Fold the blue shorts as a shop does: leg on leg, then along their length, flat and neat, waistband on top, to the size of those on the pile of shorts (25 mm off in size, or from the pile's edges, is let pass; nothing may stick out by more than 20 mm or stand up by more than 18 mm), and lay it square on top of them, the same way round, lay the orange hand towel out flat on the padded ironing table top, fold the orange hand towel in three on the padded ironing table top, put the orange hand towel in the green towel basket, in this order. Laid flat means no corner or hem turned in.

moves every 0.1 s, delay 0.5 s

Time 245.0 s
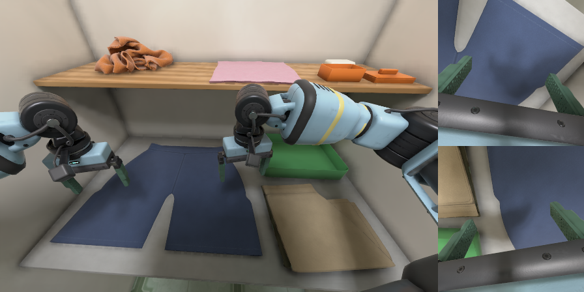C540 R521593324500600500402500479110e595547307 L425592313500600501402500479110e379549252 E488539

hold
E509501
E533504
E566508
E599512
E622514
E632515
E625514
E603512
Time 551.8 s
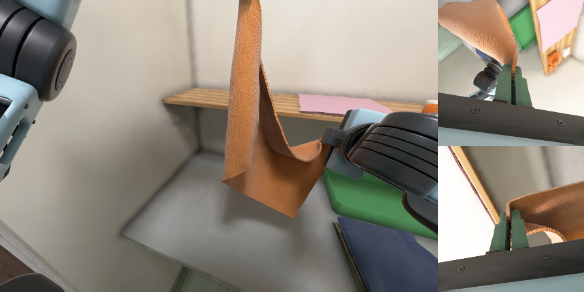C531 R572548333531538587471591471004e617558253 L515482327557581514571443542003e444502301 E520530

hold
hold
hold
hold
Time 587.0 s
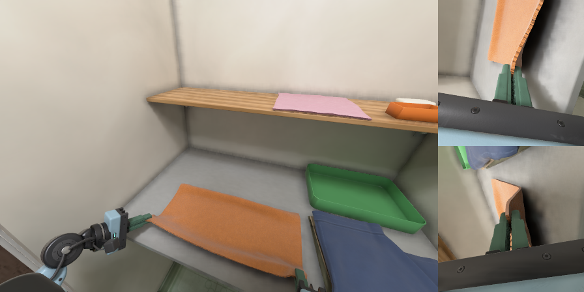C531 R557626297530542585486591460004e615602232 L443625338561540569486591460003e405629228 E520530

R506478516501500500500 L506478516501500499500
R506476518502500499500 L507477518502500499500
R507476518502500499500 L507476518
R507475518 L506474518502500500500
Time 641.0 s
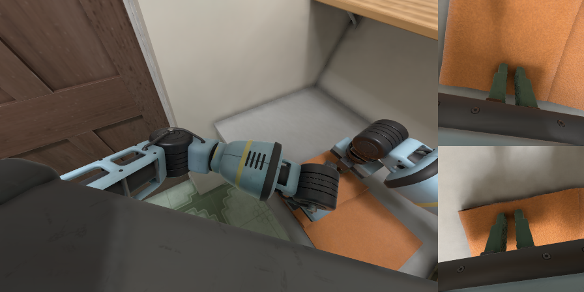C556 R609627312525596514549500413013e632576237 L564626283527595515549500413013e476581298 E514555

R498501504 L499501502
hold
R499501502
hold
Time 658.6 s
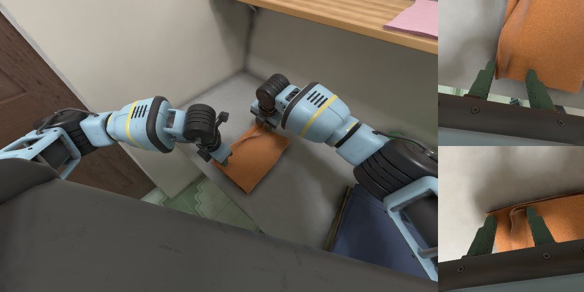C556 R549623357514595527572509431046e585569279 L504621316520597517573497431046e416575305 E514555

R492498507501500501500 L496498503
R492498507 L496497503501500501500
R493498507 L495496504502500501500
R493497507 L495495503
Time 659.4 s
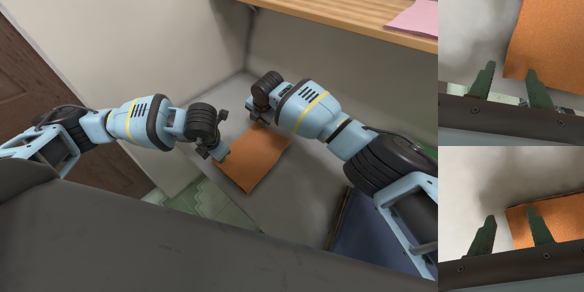C556 R543623362511595530572513432046e578567282 L501619319514596522573505432046e415573306 E514555

R498488500499500499500 L497490499
R498486499499500499500 L497488499
R497484498499500498500 L497487498
R498484498 L497487498
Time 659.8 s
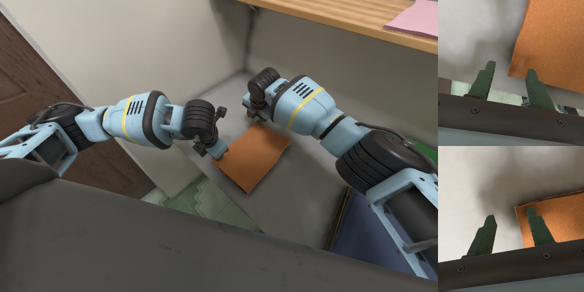C556 R540621364510595530572515432046e575565283 L499617320513596524573507432046e415571307 E514555

R499489499 L498492499
R500497500499500500500 L500497500
hold
hold
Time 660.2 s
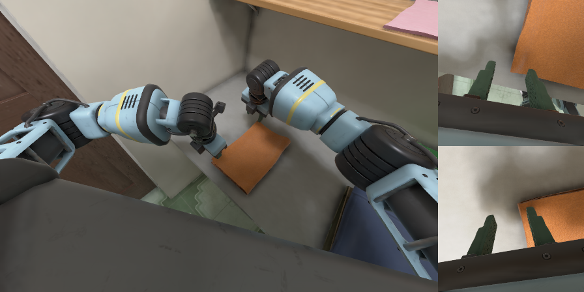C556 R539615364511595529572512432046e574562284 L498612320513596524573507432046e414569307 E514555

R504500496500500500497
R508500492500500499494
R510501490
R511501489499500499496
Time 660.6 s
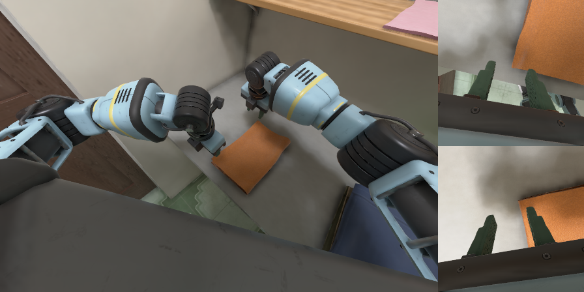C556 R539612364512595528572511432046e573561284 L497609319513596524573507432046e414568307 E514555

R512500487
R513500486499500500495
R514501486499500499500
R515501486499500499495
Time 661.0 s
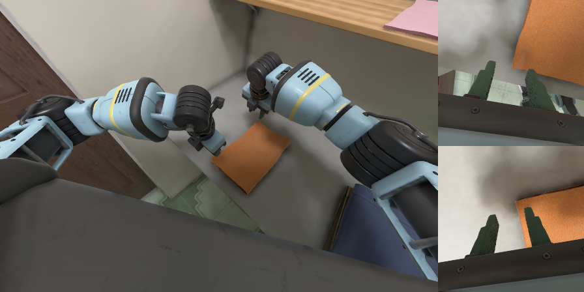C556 R541612362513595528572510432040e578562283 L497609319513596524573507432046e414568307 E514555

R515501485
R516501485499500499497e521500492
R516502485e520499492
R516502485499500500497
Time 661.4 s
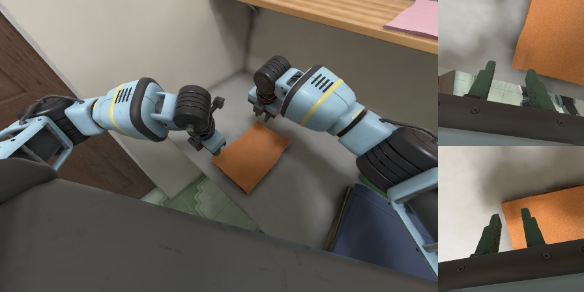C556 R547612356514595527572509432031e587564280 L497609319513596524573507432046e414568307 E514555

R516504486
R516506487
R514508488
R514509488500500500496
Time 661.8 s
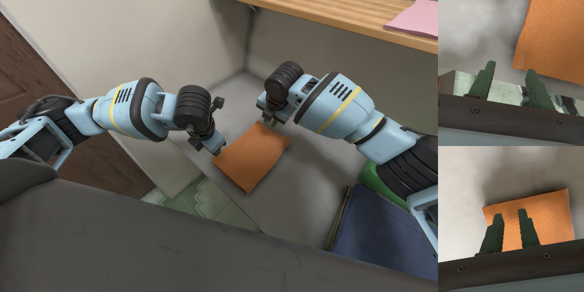C556 R553612349515595526573507432023e596564277 L497609319513596524573507432046e414568307 E514555

R513508490
R512508491
R510508492
R508507493
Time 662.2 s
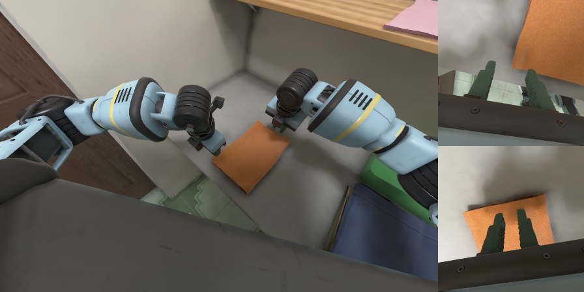C556 R560614343515595526573507432020e604566272 L497609319513596524573507432046e414568307 E514555

R505504496
hold
hold
hold
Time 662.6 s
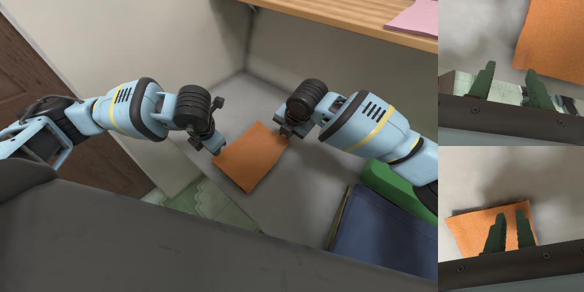C556 R566618339515595526573507432016e609568268 L497609319513596524573507432046e414568307 E514555

L501501499499500499500
L502502496498501498500
L503504492495502496500
L505506488493504494500
L507506484491504492500e490504495
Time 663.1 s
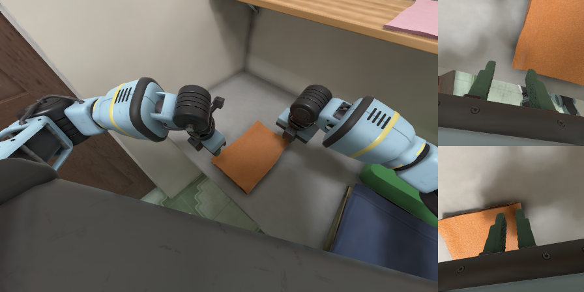C556 R568619338515595526573507432016e611568267 L497609319513596524573507432046e414568307 E514555

L509505481489504489500
L511504478487505486500
L512501476485505484500
L513497475485504481500
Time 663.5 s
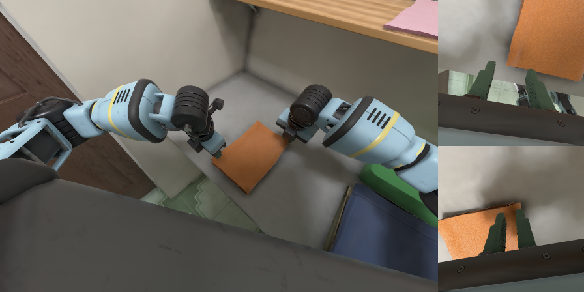C556 R568619338515595526573507432016e611568267 L499611316519597517570498429046e412570306 E514555

L513492477485502479500e479511484
L513487479485500477500e478509483
L512481484485498475500e477510481
L510477491486495474500e477510479
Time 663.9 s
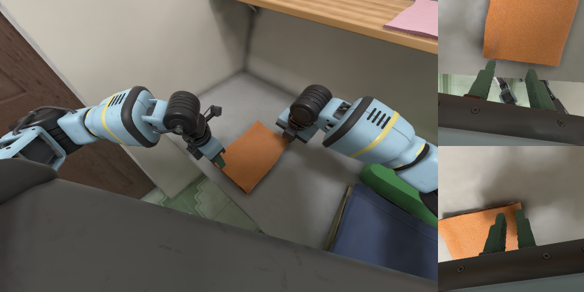C556 R568619338515595526573507432016e611568267 L503612307539592496562471427046e406574302 E514555

L507473498487491474500e476508478
L503471506489488474500e476506477
L498471515490485475500e477505476
L493472524491482477500e477502476
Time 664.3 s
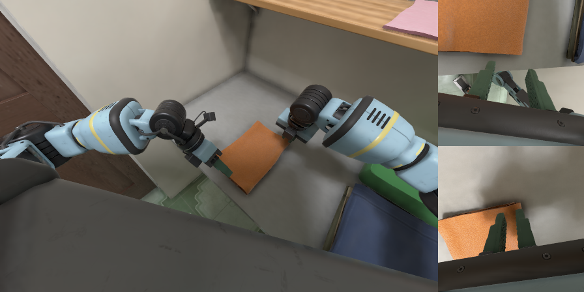C556 R568619338515595526573507432016e611569267 L509607298567571478545437437046e397579294 E514555

L487476530493479480500e478500476
L481480535494477482500e479498477
L475485539494475485500e480496477
L471491541495474489500e482494479
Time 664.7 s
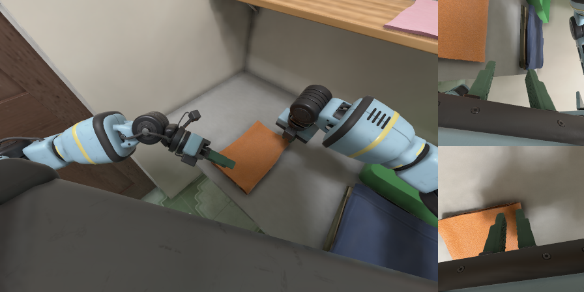C556 R568619338515595526573507432016e611568267 L510594300592535483525414456046e387581284 E514555

L467496540495475492500e484492481
L465501537496476495500e486492483
L463505534496476498500e487491485
L464507530496478499500e489490488
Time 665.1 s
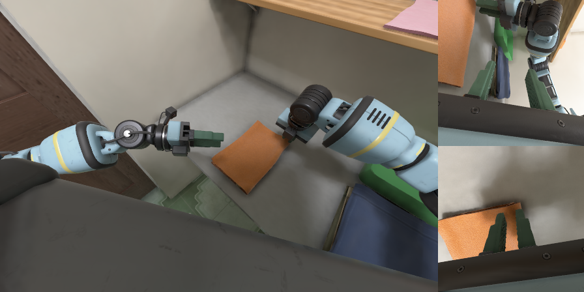C556 R568619338515595526573507432016e611568267 L502585315599509513512405471046e378580274 E514555

L466509525496480501500e491491490
L468510521497482502500e492492491
L471511516497485503500e493492493
L476508513497488503500e495493495
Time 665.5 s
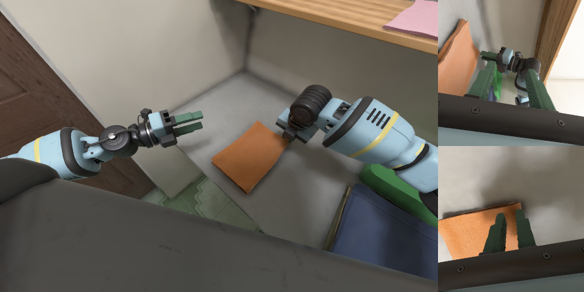C556 R568619338515595526573507432016e611569267 L486585331587502548513403482046e371576266 E514555

L481507509498491503500
L487505506499494502500
L492503503499496501500
L497501501
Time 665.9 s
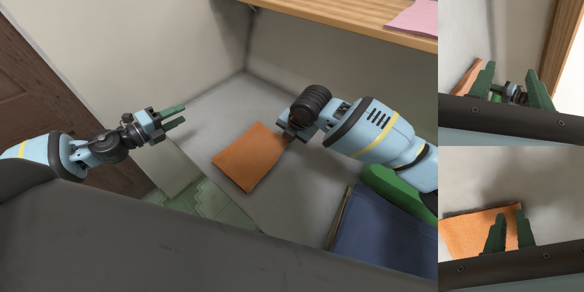C556 R568619338515595526573507432016e611568267 L472589341571508570519402491046e368572262 E514555

hold
hold
hold
R501503500
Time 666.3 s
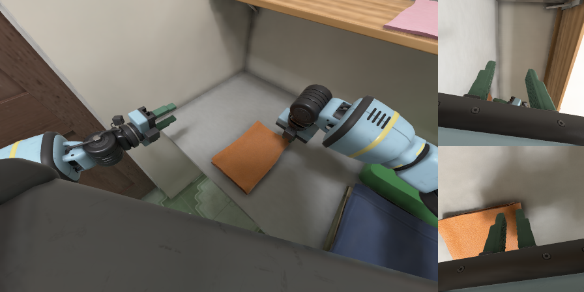C556 R568619338515595526573507432016e611568267 L466591344563511577523403496046e366570261 E514555

R502508500 L500500500
R502513501
R502513501
R502511501500500500497
R502509501
R501508501
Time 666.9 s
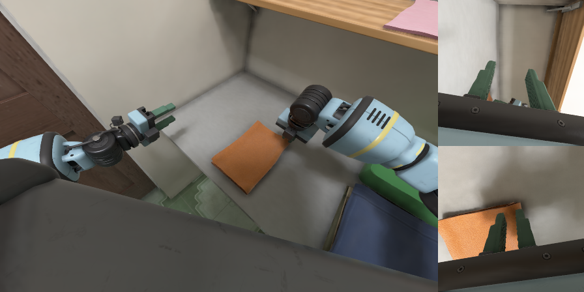C556 R568620338515595526573507432016e611569266 L466591343563512577523403496046e366570261 E514555

R500506500
R500504500
hold
hold
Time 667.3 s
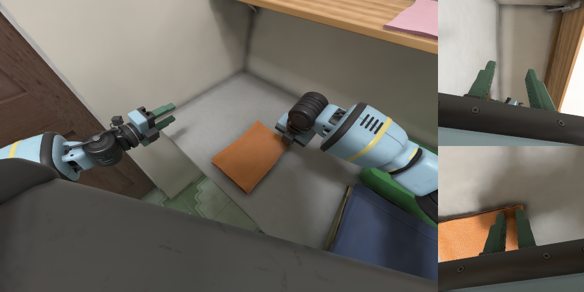C556 R569625338515595526573507432013e610571266 L466591343563512577523403496046e366570261 E514555

hold
R501504500
hold
R500503500
